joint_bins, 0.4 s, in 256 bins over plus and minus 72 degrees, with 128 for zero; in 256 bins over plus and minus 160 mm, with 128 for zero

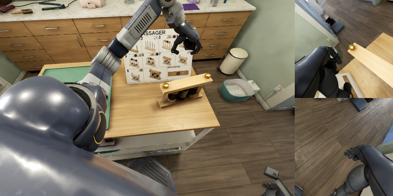R joints 35 -11 0 136 0 -100 0, 276 -329 888, -17 12 -98, 80 -56 -21, 96, tips 15 -12 123, 21 106 124, 4 106 125, -13 107 122, -28 104 102. L joints 33 79 -47 73 81 -93 -27, 568 156 1119, 0 0 -100, -50 87 0, 32, tips 15 -14 108, 16 -79 109, 6 -44 74, -10 -40 66, -22 -39 59. Torso joints 597. Base. Head 33 56. Camera 93 40 1447, 47 31 -83, 55 -83 0

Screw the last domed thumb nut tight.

done
